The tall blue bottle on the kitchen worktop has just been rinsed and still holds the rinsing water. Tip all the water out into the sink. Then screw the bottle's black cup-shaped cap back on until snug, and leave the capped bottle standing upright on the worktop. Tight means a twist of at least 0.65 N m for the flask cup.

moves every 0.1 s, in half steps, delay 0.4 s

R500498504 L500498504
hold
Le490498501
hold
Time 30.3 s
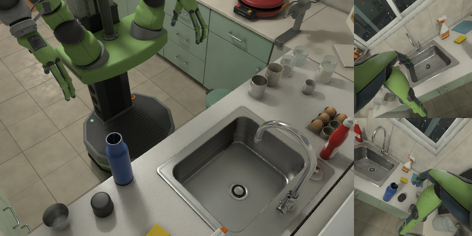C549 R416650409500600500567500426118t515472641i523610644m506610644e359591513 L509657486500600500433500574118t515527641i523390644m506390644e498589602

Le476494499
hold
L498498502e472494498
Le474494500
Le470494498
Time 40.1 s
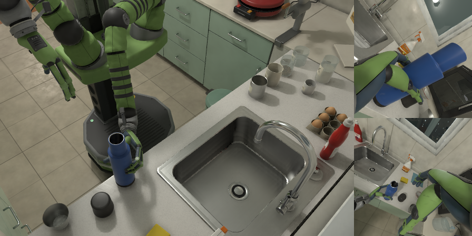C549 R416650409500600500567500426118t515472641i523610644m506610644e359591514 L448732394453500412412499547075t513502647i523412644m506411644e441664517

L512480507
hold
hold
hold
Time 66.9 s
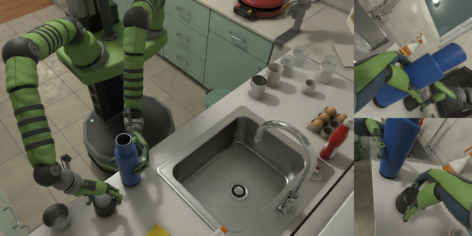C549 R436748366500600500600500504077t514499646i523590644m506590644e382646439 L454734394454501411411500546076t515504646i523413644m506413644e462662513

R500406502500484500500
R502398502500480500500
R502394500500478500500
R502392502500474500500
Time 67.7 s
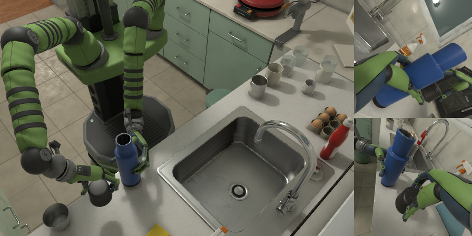C549 R436722365500600500598500519076t515500647i523590644m506590644e383638443 L454734394454501411411500546076t515504646i523413644m506413644e462662513

R509390515500466500500t501527502i498473496m500485498
R511392521500464502500
R516398531500462502500
R525402543500462502500
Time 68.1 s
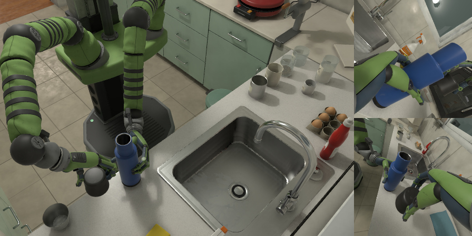C549 R437705366501600500594499535076t515500647i523590644m506590644e386638443 L454734394454501411411500546076t515504646i523413644m506413644e462662513

R535416554502460500500
R542430564500460500500
R546452569500462500500
R546470573500464500500t502527503m500486498
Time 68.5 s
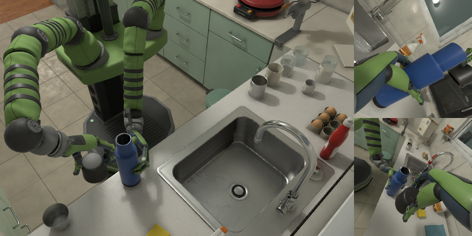C549 R439689369500600500584500554076t514499647i523590644m506590644e392639442 L454734394454501411411500546076t515504646i523413644m506413644e462662513

R544486572500466500500
R540498566502466500500
R538504560500470500500
R533508554502472500500
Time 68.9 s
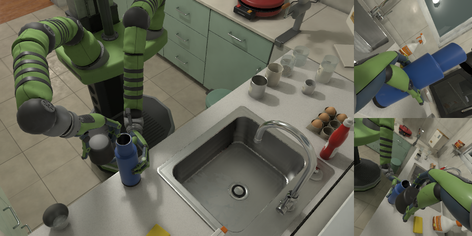C549 R446680379500600500571500570076t514499647i523590644m506590644e396634445 L454734394454501411411500546076t515504646i523413644m506413644e462662513

R527508546500476500500
R522508541500480500500
R520508533500484500500
R516508525500488500500
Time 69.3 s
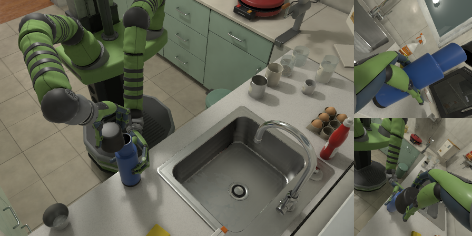C549 R452680388500600500558500581075t514499647i523590644m506590645e397630448 L454734394454501411411500546076t515504646i523413644m506413644e462662513

R511506517500490500500
R507504514t502525502
hold
hold
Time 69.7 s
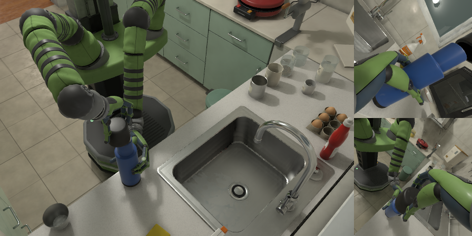C549 R455682394500600500549500587075t514499647i523590644m506590645e398628450 L454734394454501411411500546076t515504646i523413644m506413644e462662513

hold
hold
R504500502502500502500
R506502502504500502500
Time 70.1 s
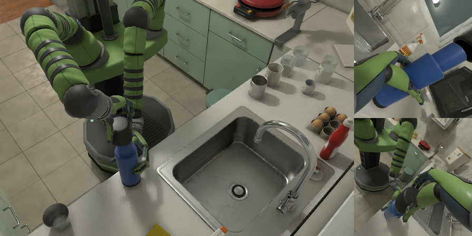C549 R456683395500600500547500588077t514498646i523589644m506590645e398628450 L454734394454501411411500546076t515504646i523413644m506413644e462662513

R508506502
R508508504
R506510506t502526503
R504512506
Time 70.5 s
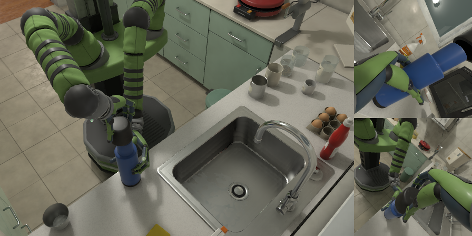C549 R457683395500600501547499588077t514498646i523589644m506590645e399629449 L454734394454501411411500546076t515504646i523413644m506413644e462662513

R500514506
R500518504
R498520504
R500524504
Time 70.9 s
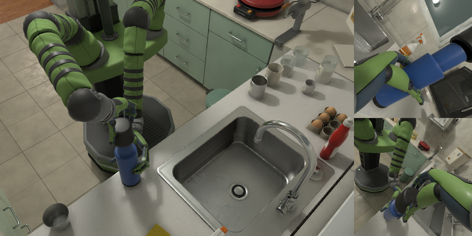C549 R458685395500600502547498588077t514498646i523589644m506590645e400630449 L454734394454501411411500546076t515504646i523413644m506413644e462662513

R500526502
R500528502
R500528502
R498526504
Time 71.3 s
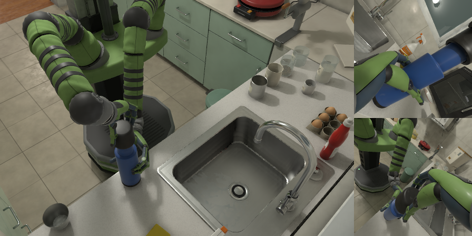C549 R458688395500600502547498588077t514498646i523589644m506590645e400630448 L454734394454501411411500546076t515504646i523413644m506413644e462662513

R500524504
R500520504
R500516504
R500512504
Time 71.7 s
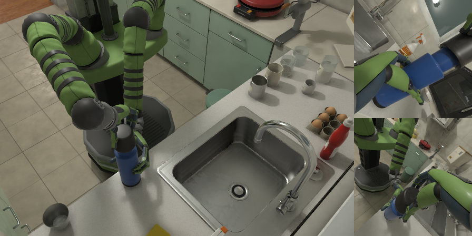C549 R458693395500600502547498588077t514498646i523589644m506590645e399631448 L454734394454501411411500546076t515504646i523413644m506413644e462662513

R500508504
hold
hold
hold
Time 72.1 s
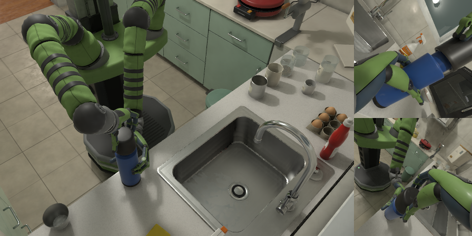C549 R458696395500600502547498588077t514498646i523589644m506590645e399632447 L454734394454501411411500546076t515504646i523413644m506413644e462662513

hold
hold
hold
hold
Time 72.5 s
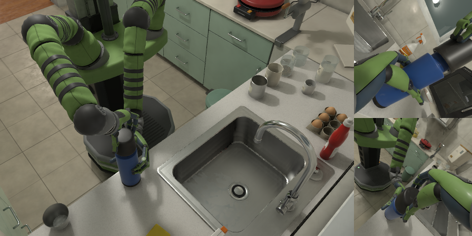C549 R458697395500600502547498588077t514498646i523589644m506590645e399632447 L454734394454501411411500546076t515504646i523413644m506413644e462662513

R498500504
R498504504
R498506504e510502499
R500506504e510504497
